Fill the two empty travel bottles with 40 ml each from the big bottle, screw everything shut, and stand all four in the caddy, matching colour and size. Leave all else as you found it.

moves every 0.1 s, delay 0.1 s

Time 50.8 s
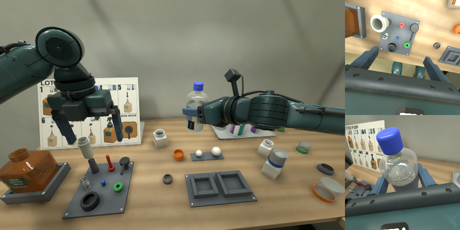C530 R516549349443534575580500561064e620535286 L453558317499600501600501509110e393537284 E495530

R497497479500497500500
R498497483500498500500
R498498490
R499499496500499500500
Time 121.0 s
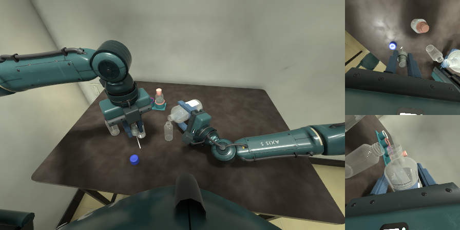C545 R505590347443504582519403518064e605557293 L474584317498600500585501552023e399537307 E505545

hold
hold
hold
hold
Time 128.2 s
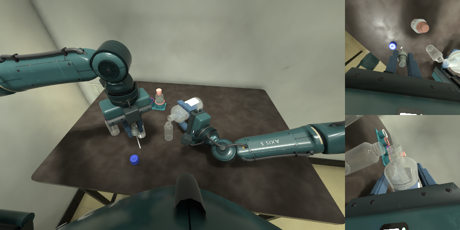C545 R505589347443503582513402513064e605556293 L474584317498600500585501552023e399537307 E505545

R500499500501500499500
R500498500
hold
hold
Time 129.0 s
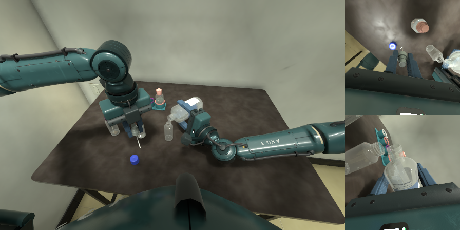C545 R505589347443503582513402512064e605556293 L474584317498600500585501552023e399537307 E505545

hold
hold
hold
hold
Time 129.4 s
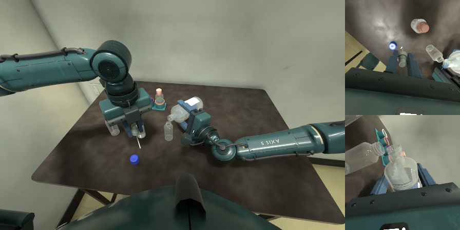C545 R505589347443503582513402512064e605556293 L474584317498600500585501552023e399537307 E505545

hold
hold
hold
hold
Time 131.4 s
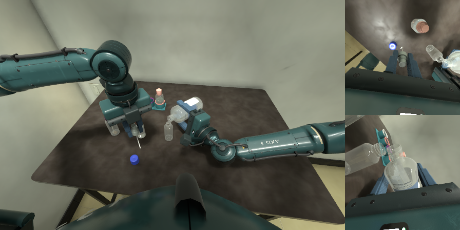C545 R505589346443503582512401512064e605556294 L474584317498600500585501552023e399537307 E505545

hold
hold
hold
hold
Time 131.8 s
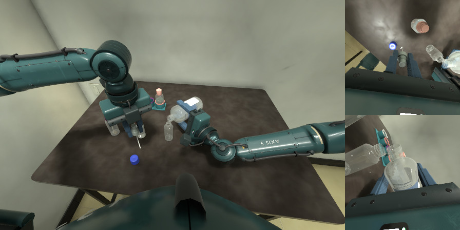C545 R505589346443503582512401511064e605556294 L474584317498600500585501552023e399537307 E505545

hold
hold
hold
hold
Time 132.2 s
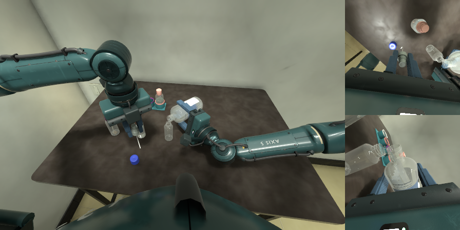C545 R505589346443503582512401511064e605556294 L474584317498600500585501552023e399537307 E505545

hold
hold
hold
hold
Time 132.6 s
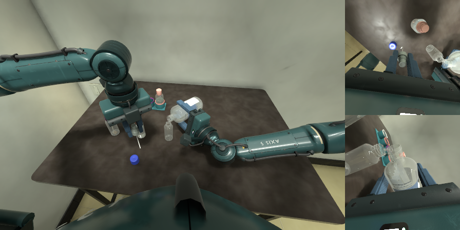C545 R505589346443503582512401511064e605556294 L474584317498600500585501552023e399537307 E505545

hold
hold
hold
hold
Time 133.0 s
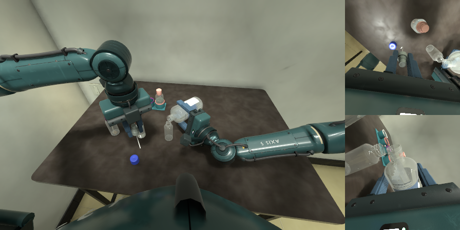C545 R505589346443503582512401511064e605556294 L474584317498600500585501552023e399537307 E505545

hold
hold
hold
hold
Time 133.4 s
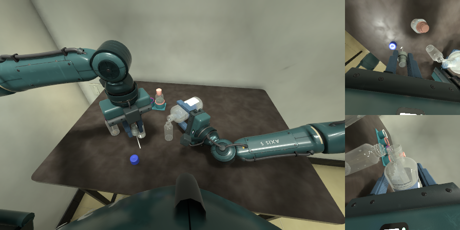C545 R505589346443503582512401511064e605556294 L474584317498600500585501552023e399537307 E505545

hold
hold
hold
hold
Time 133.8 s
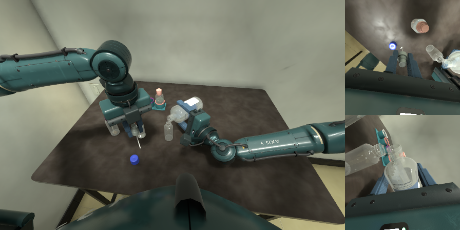C545 R505589346443503582512401511064e605556294 L474584317498600500585501552023e399537307 E505545

hold
hold
hold
hold
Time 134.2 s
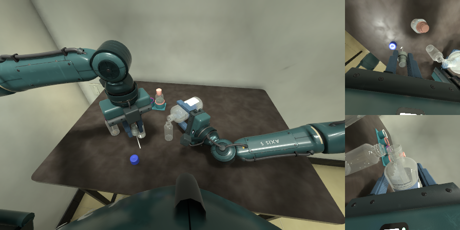C545 R505589346443503582512401511064e605556294 L474584317498600500585501552023e399537307 E505545

hold
hold
hold
hold
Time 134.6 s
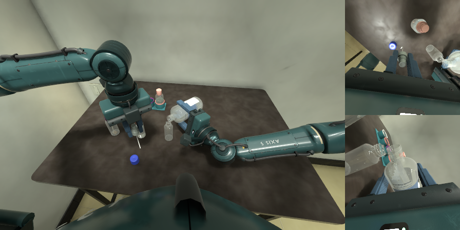C545 R505589346443503582512401511064e605556294 L474584317498600500585501552023e399537307 E505545

hold
hold
hold
hold
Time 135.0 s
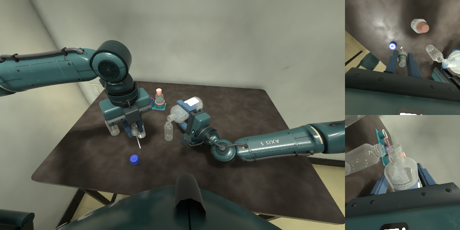C545 R505589346443503582512401511064e605556294 L474584317498600500585501552023e399537307 E505545

R501500500
R501499500501500499500
hold
hold
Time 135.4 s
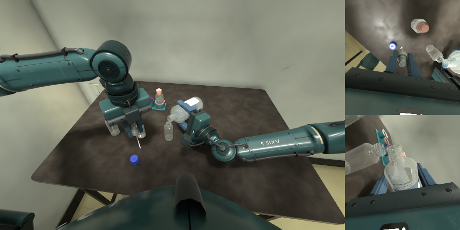C545 R505589346443503582511401511064e605556294 L474584317498600500585501552023e399537307 E505545

hold
R500499500501500500500
hold
hold
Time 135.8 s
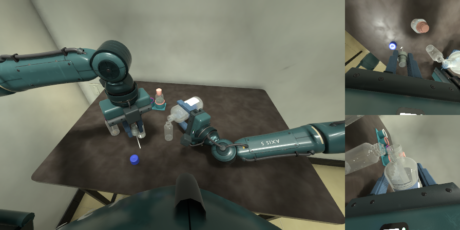C545 R505588346443502582511401511064e605556294 L474584317498600500585501552023e399537307 E505545

hold
hold
hold
hold
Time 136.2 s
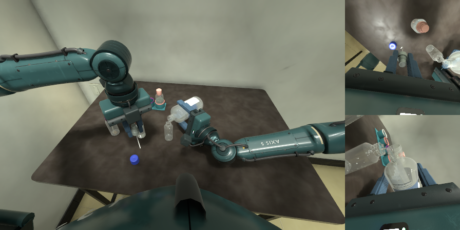C545 R505588346443502582511401510064e605556294 L474584317498600500585501552023e399537307 E505545

hold
hold
hold
hold
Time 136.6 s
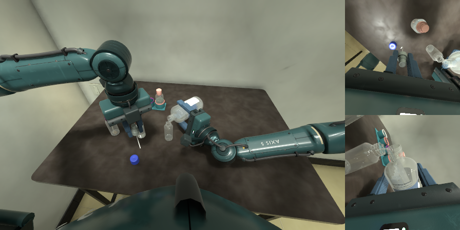C545 R505588346443502582511401510064e605556294 L474584317498600500585501552023e399537307 E505545

hold
hold
hold
hold
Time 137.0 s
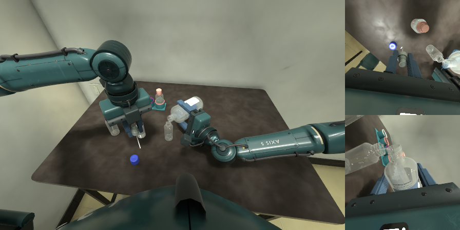C545 R505588346443502582511401510064e605556294 L474584317498600500585501552023e399537307 E505545

hold
hold
hold
hold
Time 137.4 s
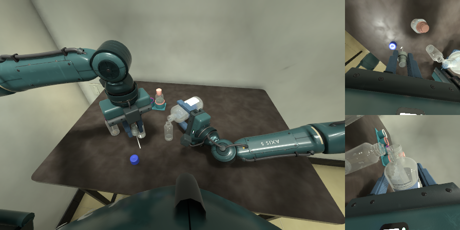C545 R505588346443502582511401510064e605556294 L474584317498600500585501552023e399537307 E505545

hold
hold
hold
hold
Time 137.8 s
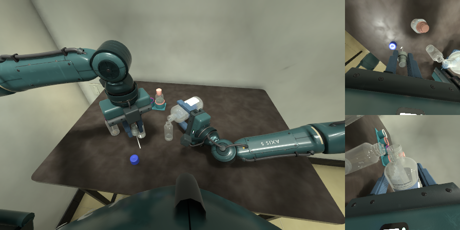C545 R505588346443502582511401510064e605556294 L474584317498600500585501552023e399537307 E505545

hold
hold
hold
hold
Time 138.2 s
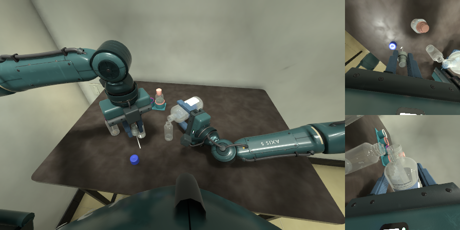C545 R505588346443502582511401510064e605556294 L474584317498600500585501552023e399537307 E505545

hold
hold
hold
hold
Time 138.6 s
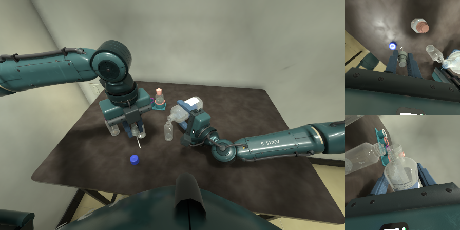C545 R505588346443502582511401510064e605556294 L474584317498600500585501552023e399537307 E505545

R500500501
hold
R499500500501500499500
hold
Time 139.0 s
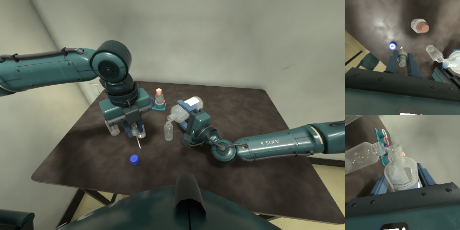C545 R505589347443502582511401510064e605556294 L474584317498600500585501552023e399537307 E505545

hold
R500499499
hold
R500499500501500499500
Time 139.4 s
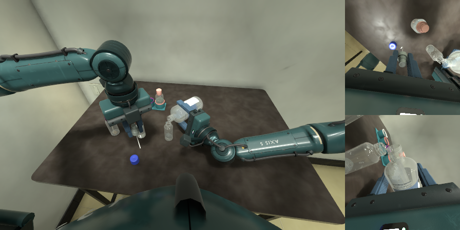C545 R505589346443502582511401510064e605556294 L474584317498600500585501552023e399537307 E505545

hold
hold
hold
hold
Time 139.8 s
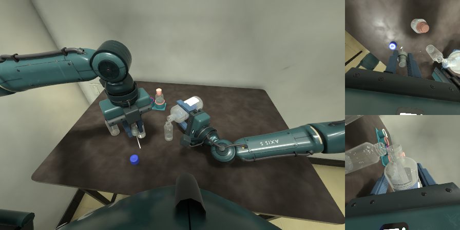C545 R505589346443502582510401509064e605556294 L474584317498600500585501552023e399537307 E505545

hold
hold
hold
hold
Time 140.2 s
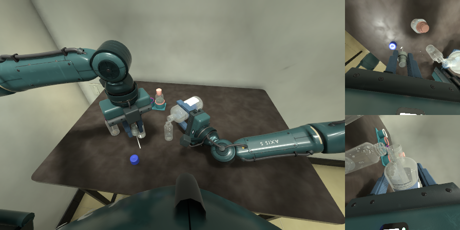C545 R505589346443502582510401509064e605556294 L474584317498600500585501552023e399537307 E505545

hold
hold
hold
hold
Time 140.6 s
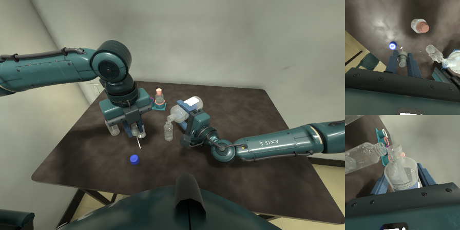C545 R505589346443502582510401509064e605556294 L474584317498600500585501552023e399537307 E505545

hold
hold
hold
hold
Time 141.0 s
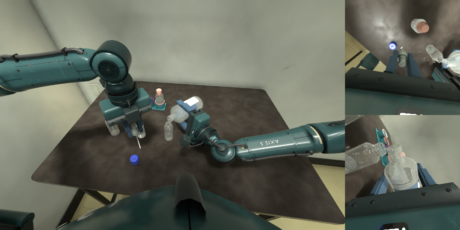C545 R505589346443502582510401509064e605556294 L474584317498600500585501552023e399537307 E505545

hold
hold
hold
hold
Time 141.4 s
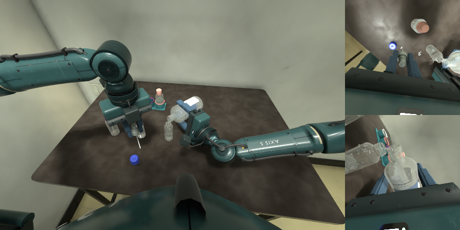C545 R505589346443502582510401509064e605556294 L474584317498600500585501552023e399537307 E505545

hold
hold
hold
hold
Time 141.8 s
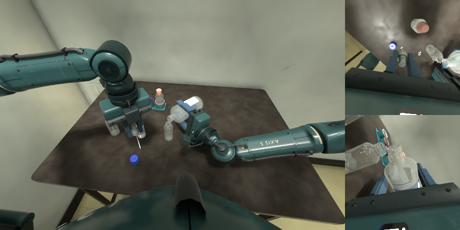C545 R505589346443502582510401509064e605556294 L474584317498600500585501552023e399537307 E505545

hold
hold
hold
hold
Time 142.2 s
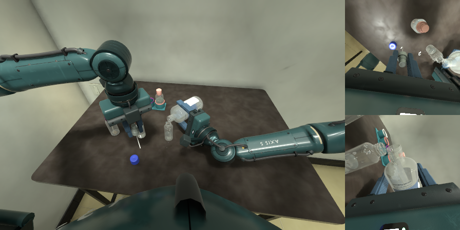C545 R505589346443502582510401509064e605556294 L474584317498600500585501552023e399537307 E505545

hold
hold
hold
hold
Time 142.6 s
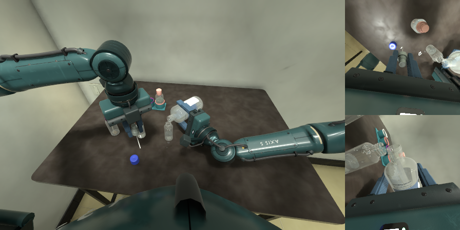C545 R505589346443502582510401509064e605556294 L474584317498600500585501552023e399537307 E505545

hold
hold
hold
hold
